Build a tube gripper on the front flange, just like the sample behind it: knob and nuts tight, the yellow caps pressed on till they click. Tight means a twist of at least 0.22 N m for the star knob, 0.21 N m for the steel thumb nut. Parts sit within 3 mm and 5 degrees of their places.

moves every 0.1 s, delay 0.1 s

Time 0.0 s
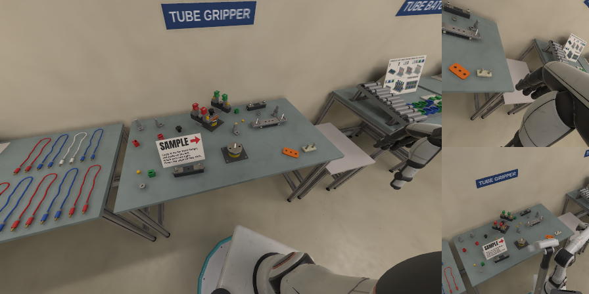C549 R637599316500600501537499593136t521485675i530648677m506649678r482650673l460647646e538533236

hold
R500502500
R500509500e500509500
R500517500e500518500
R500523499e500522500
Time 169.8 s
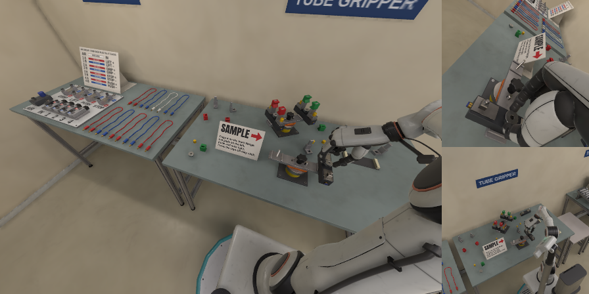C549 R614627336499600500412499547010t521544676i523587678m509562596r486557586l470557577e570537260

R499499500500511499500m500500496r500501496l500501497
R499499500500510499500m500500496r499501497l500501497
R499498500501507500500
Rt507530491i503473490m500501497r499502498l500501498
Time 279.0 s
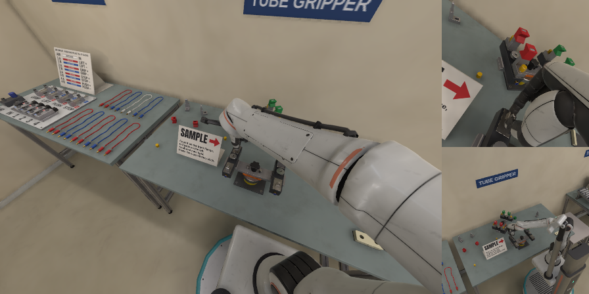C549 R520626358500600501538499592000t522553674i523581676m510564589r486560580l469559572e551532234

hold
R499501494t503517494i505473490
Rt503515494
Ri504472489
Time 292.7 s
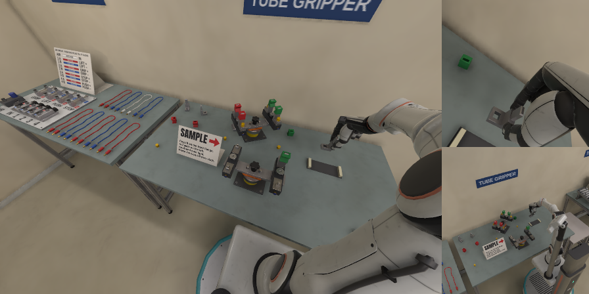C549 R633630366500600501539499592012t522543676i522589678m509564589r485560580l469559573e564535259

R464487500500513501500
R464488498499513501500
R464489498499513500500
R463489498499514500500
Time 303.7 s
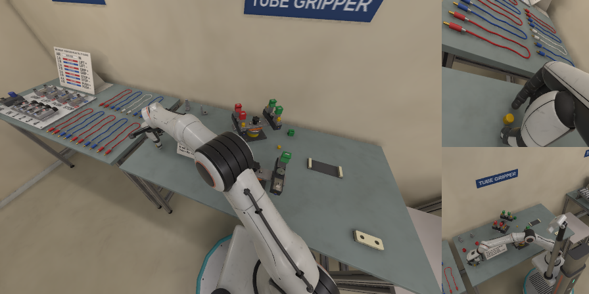C550 R410656388500600500433500574023t522536677i522598679m509561605r486557594l469556585e503565292

hold
hold
R500499499t500504500i500495500
R499499498t500506500i500493500
Ri500493500
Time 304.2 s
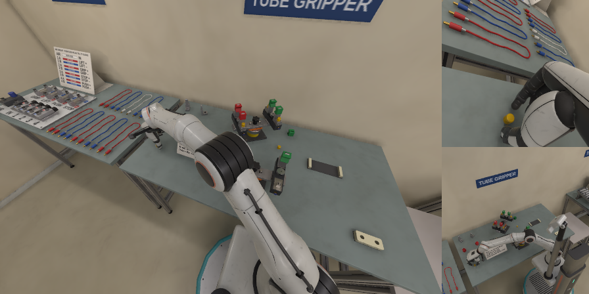C550 R410656388500600500433500575019t522538677i522595679m509561605r486557594l469556585e503565292

Rt499505500i500492500
Rt499504500i500492500
Rt500505500i501492499
Rt500505500i501492500
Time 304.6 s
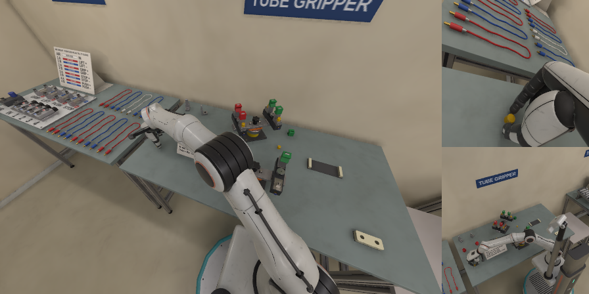C550 R410656387500600500433500574008t521544677i522585679m509562605r486557594l469556585e503565292

Rt500505500i501493500
Rt500503499i500496499
Rt501509497i501492496m500500497r500501497l501500498
Rt501515495i502487494m500499495r500500496l501501496
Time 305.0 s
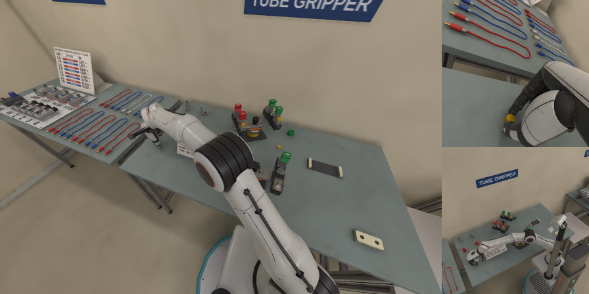C550 R410656387500600500433500574004t521546677i523581679m509562605r486557594l469556585e503565292

Rt502516495i503486494m500500495r500500496
Ri503485495m500500495r500500496l501501496
Ri502485495m500500495r500500496l501501497
Rt502515496m500500496r500501496l501501497
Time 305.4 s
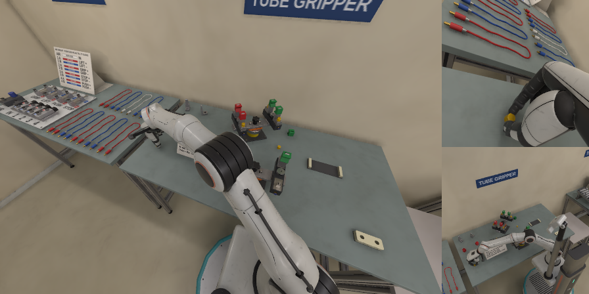C550 R410656387500600500433500574002t521548676i523581678m509562599r486557588l470557579e503565292

R500494499m500500496r500501496l500501497
R501489499m500500496r500501496l500501497
R506482497501499500500m500500496r500501496l500501497
R513477495500498500500m500500496l500501497
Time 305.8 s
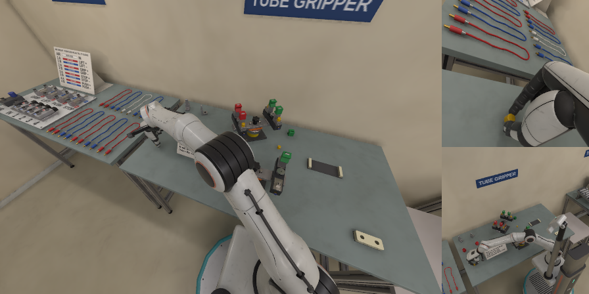C550 R410654387500600500433500574002t521547676i523580678m509562594r486558583l470559576e503564291

R523472492500497500500m500501497r499502498
R534471490500496500500
R543470489499495500500m500502498r499502499l500500499
R550469489499494500500
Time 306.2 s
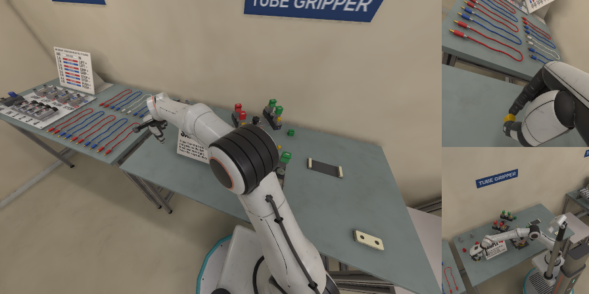C550 R422641384499600502429498571003t521548676i523580678m509563590r486560580l469560573e511555286

R553469487499494500500
R555469484499494499500
R555471484498493499500
R557473485498493499500
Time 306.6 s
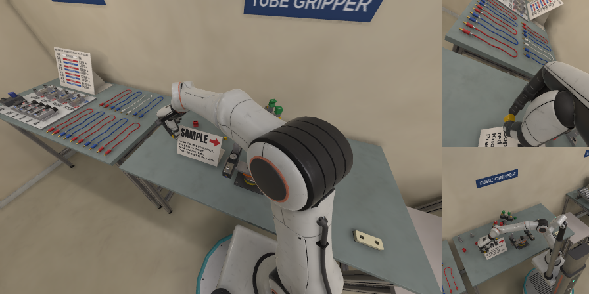C549 R445628378498600502423497564004t521548676i523580678m509565589r485560580l469560572e526542276

R558473485498493499500
R558473484498493499500
R559473483498493498500
R559474482498493498500
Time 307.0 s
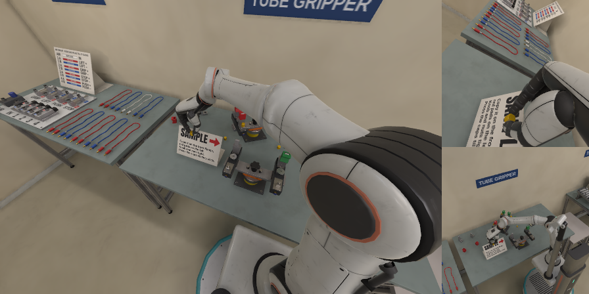C549 R470616372498600502417497556004t521548676i523580678m509565589r485560580l469560572e539535264

R557477483498493499500
R555480484498493499500
R555483484498493498500
R554485484498493498500
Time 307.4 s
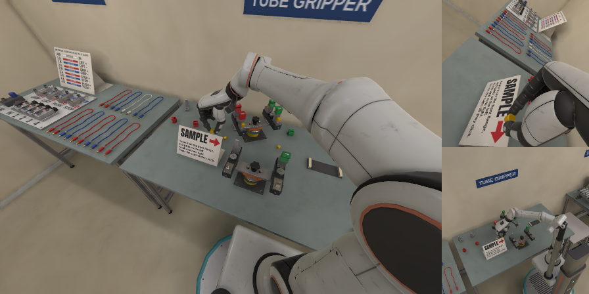C549 R495607365498600502412497547004t521548676i523580678m509565589r485560580l469560572e546533253

R549490487497494499500
R542494490497495499500
R534498492498496498500
R527503493499497498500
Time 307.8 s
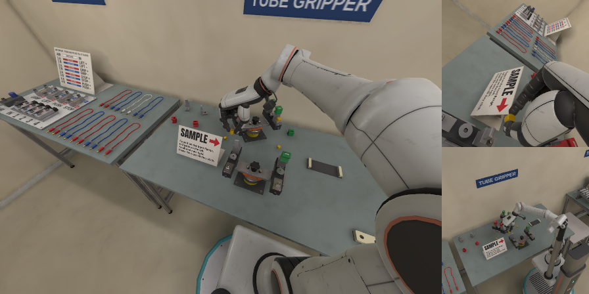C549 R514603360498600501408497539004t521548676i523580678m509565589r485560580l469560572e548532248

R517513495498498499500
R508522498498499499500
R502525500
R500522499
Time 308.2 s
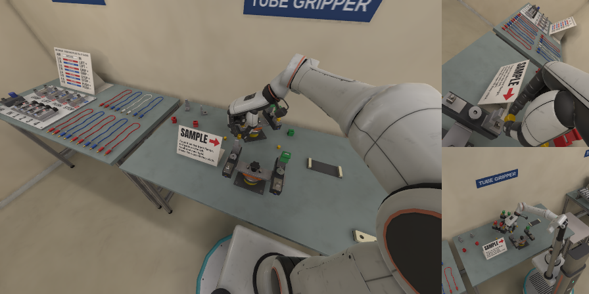C549 R520610358499600500407499537004t521548676i523580678m509565589r485560580l469560572e549532248

R500516499
R500509500
R501504500
hold
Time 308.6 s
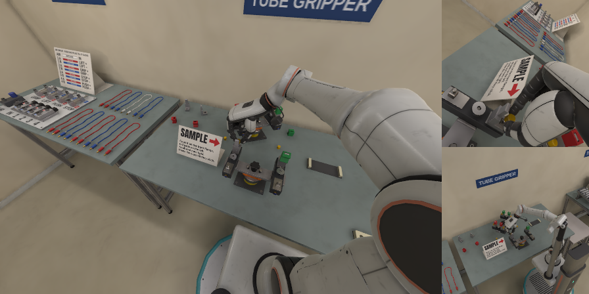C549 R520616359499600499407499537004t521548676i523580678m509565589r485560580l469560572e549532250

hold
hold
R500500499
R498502499
R498503499501500499500
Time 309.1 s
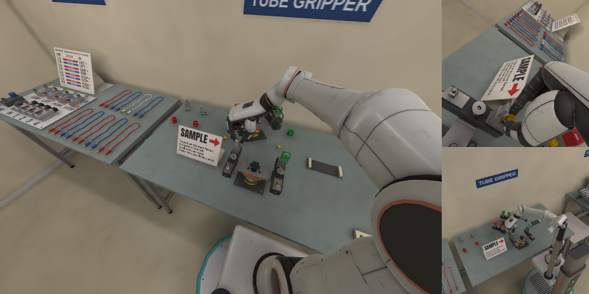C549 R520617359499600500407499537004t521548676i523580678m509565589r485560580l469560572e549532250

R499503499
R501503499
R501504499
R501504499
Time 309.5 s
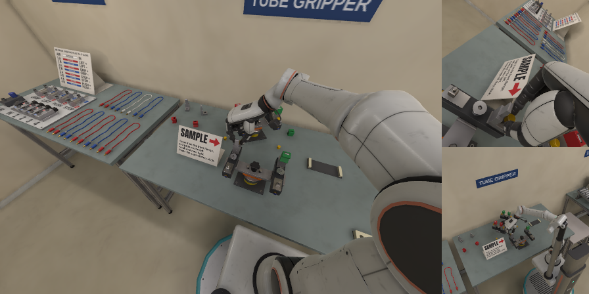C549 R520619359500600500407500537004t521548676i523580678m509565589r485560580l469560572e549532250

R501504499
R501504499
R501503499t503514496i502487496r500501499
R501501499
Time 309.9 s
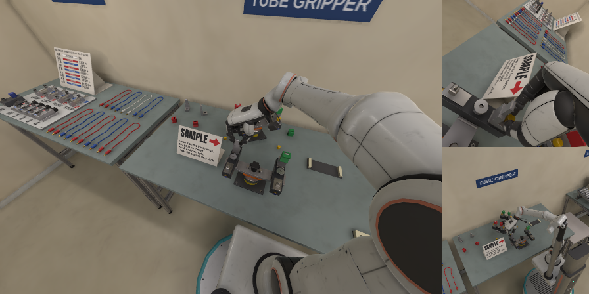C549 R520621359500600500407500537002t521549676i523580678m509565589r485561580l469560572e549532250

hold
hold
Rt501508498i501492497
Rt499500500i500499500
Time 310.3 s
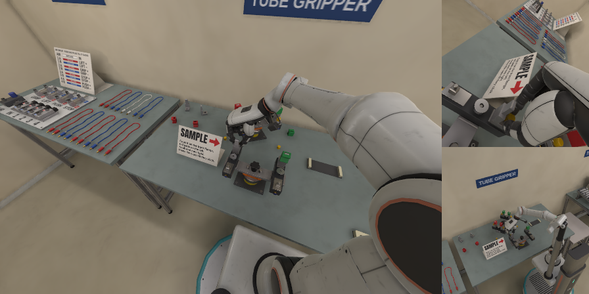C549 R520621359500600500407500537003t522548676i523581679m509564589r485561579l469560572e549532250

Rt500499500i500501500
Rt500499500i500501500
Rt500499499i500501499
Rt500498500i499502500
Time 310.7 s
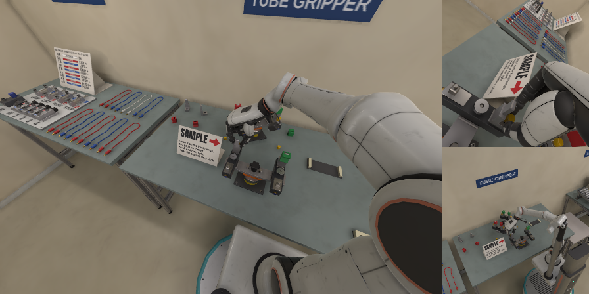C549 R520621359500600500407500537007t522546677i522583679m509565589r485561579l469560572e549532250

Rt500494500i499508500m500497504r500498505l501498504
Rt500495500i499507500m500499505l500498504
Rt500499500m500498510r500497509l501497508
Rt500502500i500501500m500500507r500499506l500499505
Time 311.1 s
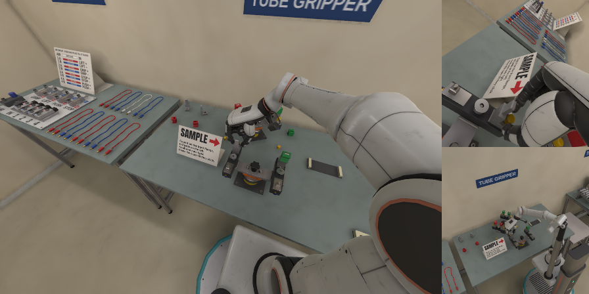C549 R520621359500600500407500537013t521541677i522589678m509562593r486560583l469558575e549532250

R501497499m500500504r500501505l500500504
R501493498m500500503r500500503l500500502
R501491498m500500503r500500503l501500502
R503491499m499500503l501500502
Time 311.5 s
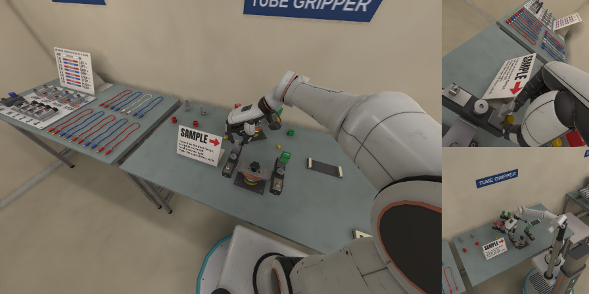C549 R520619358500600501407500537012t521543677i522590678m509562600r486559591l469556582e549532250

R507493498m499500503r500499502l501500502
R511496496m500500503
R512499496m500500503r500499501l501499501
R511501497
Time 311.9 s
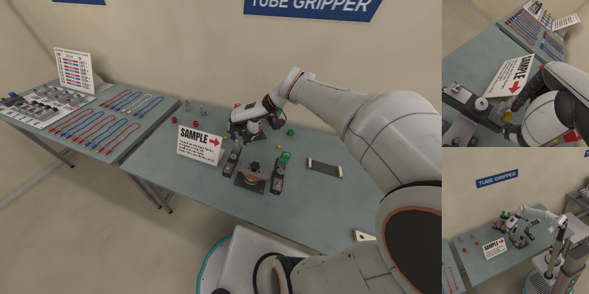C549 R523617358500600501407500537012t521543677i522590678m509562604r486558593l470556584e549532249

R507501497
hold
hold
hold
R501501499i499499499
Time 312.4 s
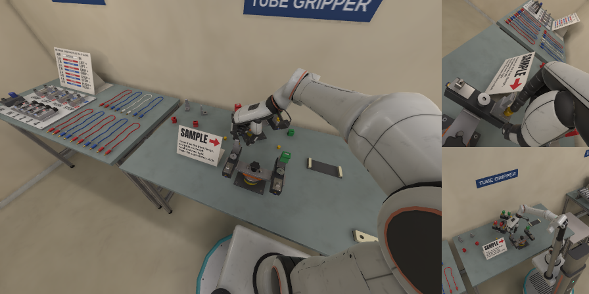C549 R525617357500600501407500537012t521543677i522590678m509561605r486557593l470555584e549532248

R501504499
R501506499
R502507499
R503508499
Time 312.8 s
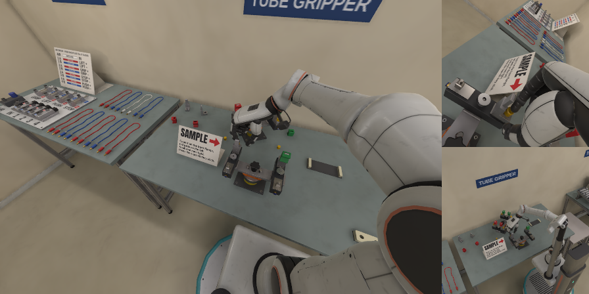C549 R525618357499600501407499537011t521543677i522590677m509562606r486557593l470555584e549532248

R502509498
hold
R503509498i499500501
R503510498
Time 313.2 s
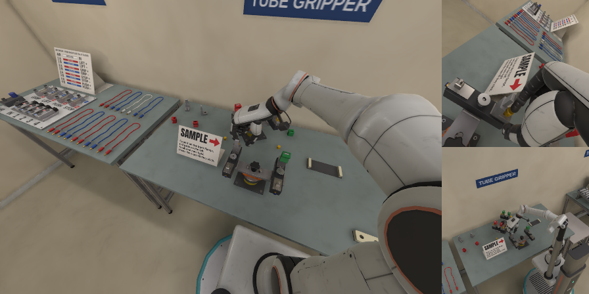C549 R525618357498600501407498537011t521543677i522589677m509562606r486557593l470555584e549532248

hold
hold
R502500499499500499500t500497500i499504501
R503497499498499498500t500495500i499508501
R501487500i499508501
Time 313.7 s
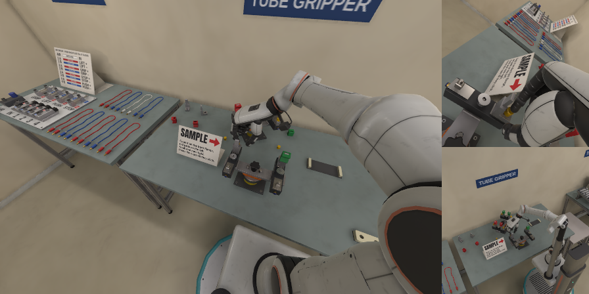C549 R525618357498600501407498537012t521542677i521590678m509562605r486557593l470555584e549532248

R500475500i500503500
R500468499i500500499
R499468499
R500473499
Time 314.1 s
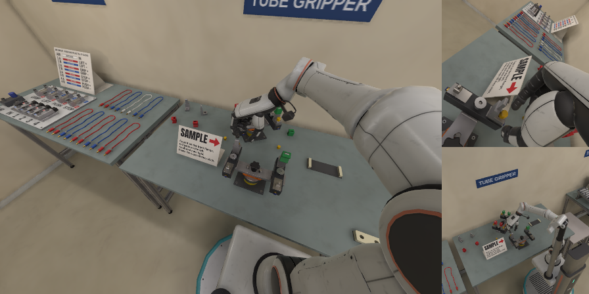C549 R526609357500600500407500536019t521538677i521595678m509562606r486557593l470555584e549532247

R502480499
R502487500
R500492500
hold
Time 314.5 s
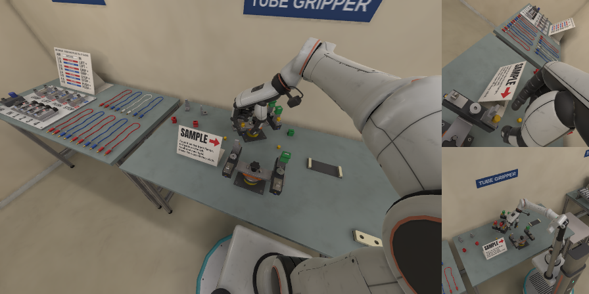C549 R526600357500600500407500536019t521538677i521595678m509562606r486557593l470555584e549532247

hold
R501500499
hold
hold
B499505500
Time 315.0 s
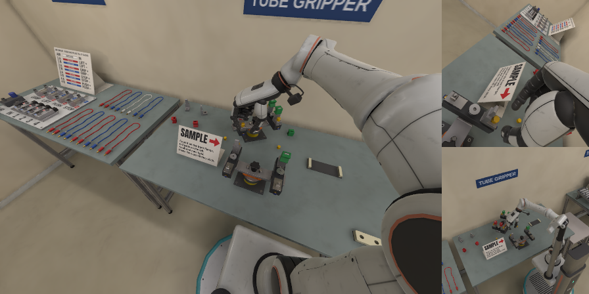C549 R525599357500600500407500536019t521538677i521595678m509562606r486557593l470555584e549532247

B498513500
B496523500
B494531501
B493539501
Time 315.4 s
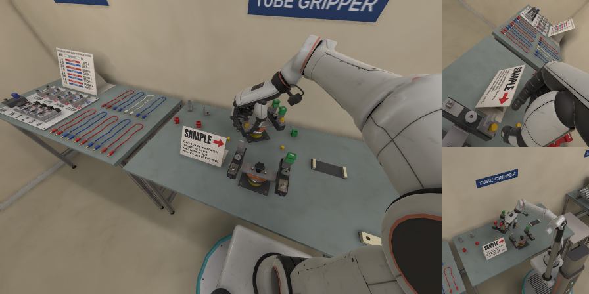C549 R525599357499600500407499536019t521538677i521595678m509562606r486557593l470555584e550532247

B492547501
B491554501
B490558501
R500499499 B489562501
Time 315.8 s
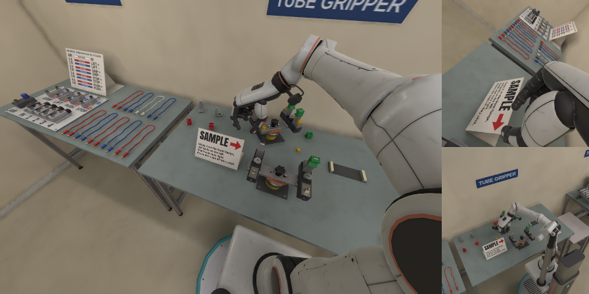C549 R525599357499600500407500536019t521538677i521595678m509562606r486557593l470555584e552532246

B488565501
B488567501
B488567501
B488565501
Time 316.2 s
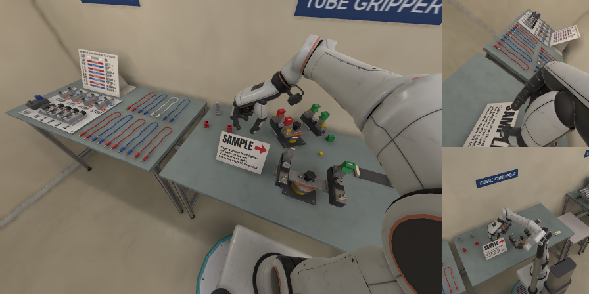C549 R525599357500600500407500536019t521538677i521595678m509562606r486557593l470555584e553532246

B489563501
B490559501
B490554501
B491547501
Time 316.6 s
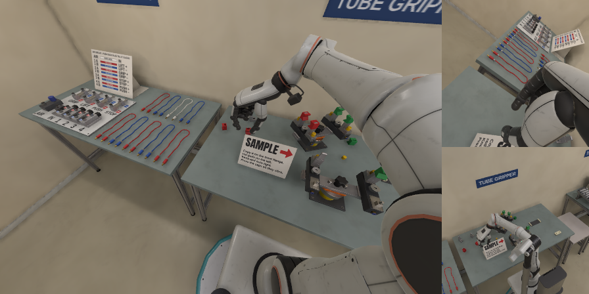C550 R526599357500600500407500536019t521538677i521595678m509562606r486557593l470555584e552532246

B493541501
B494533501
B496524501
B498515500
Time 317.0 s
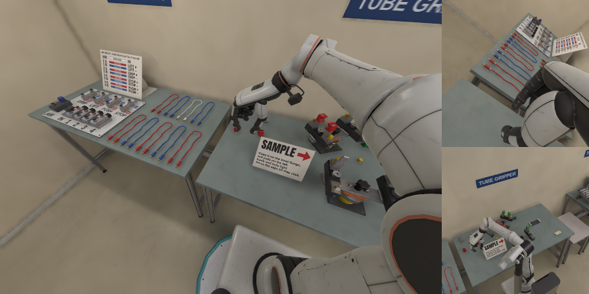C550 R526599357500600500407500536019t521538677i521595678m509562606r486557593l470555584e551532246

hold
hold
hold
hold
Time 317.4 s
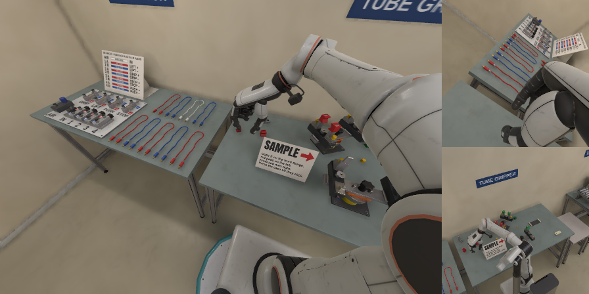C549 R526599357500600500407500536019t521538677i521595678m509562606r486557593l470555584e549532247

hold
R504500504500502500500t500494500i500506500
R508501511500504500500t500492500i500508500
R513504518500506500500
